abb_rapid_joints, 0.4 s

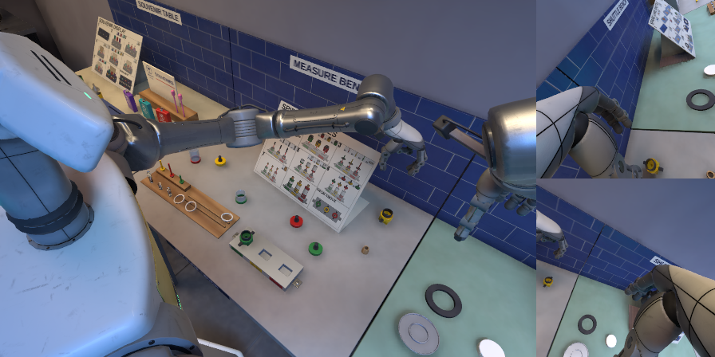R joints 77 63 -36 105 -109 99 -129, 600 -207 500, 0 0 -100, 100 0 0, 104, tips 9 -10 133, 25 112 135, 7 113 135, -11 113 131. L joints 61 27 -39 87 50 -78 20, 766 54 303, -1 -1 -100, -83 56 0, 55, tips 13 -15 134, 26 -86 136, 7 -86 135, -11 -43 71. Torso joints 871. Base. Camera 152 -301 892, 35 60 -72, 87 -50 1
T_ROB_R: MoveAbsJ [76.5,63.5,-35.9,105.4,-109.4,99.1,-129.2], vmax, fine, tool0;
T_ROB_R: g_MoveTo 103.7;
T_ROB_R: Set_thumb [8.8,-9.9,133.1];
T_ROB_R: Set_index [24.9,112.3,134.9];
T_ROB_R: Set_middle [6.5,112.7,135.3];
T_ROB_R: Set_ring [-11.4,113.1,131.3];
T_ROB_L: MoveAbsJ [61.0,27.3,-38.5,87.1,49.8,-78.3,20.3], vmax, fine, tool0;
T_ROB_L: g_MoveTo 54.7;
T_ROB_L: Set_thumb [12.8,-15.1,133.8];
T_ROB_L: Set_index [26.1,-85.7,135.8];
T_ROB_L: Set_middle [6.7,-86.2,135.3];
T_ROB_L: Set_ring [-10.7,-43.4,71.0];
Set_torso [871.0];
Set_base [0.0,0.0,0.0];

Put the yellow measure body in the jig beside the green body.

T_ROB_L: MoveAbsJ [63.0,23.5,-40.3,81.0,38.1,-81.2,36.2], vmax, fine, tool0;
T_ROB_L: g_MoveTo 55.0;
T_ROB_L: Set_thumb [13.2,-14.6,133.8];
T_ROB_L: Set_index [26.1,-85.5,135.8];
T_ROB_L: Set_middle [6.8,-86.1,135.3];
T_ROB_L: Set_ring [-10.7,-43.4,71.1];
Set_base [0.1,0.0,0.0];
